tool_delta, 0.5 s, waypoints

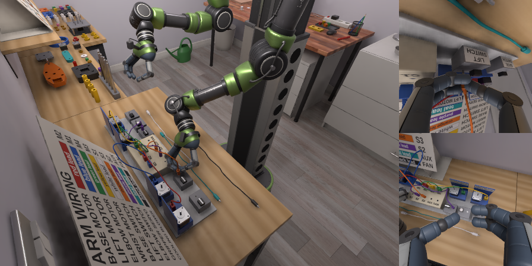R -238 471 769, -38 80 -47, -82 -6 56, 18, tips 0 -18 129, 12 17 131, -12 17 131. L -56 644 471, -22 63 -75, 89 -19 -42, 0, tips 0 7 129, 12 0 127, -12 -12 131. Base. Camera 1502, 1 70 72, 100 -2 0

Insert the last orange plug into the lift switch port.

R500500500500500500501t500500500i500500500m500500500 L507499504501502500500t500487492i500506496m500519487 B500500500
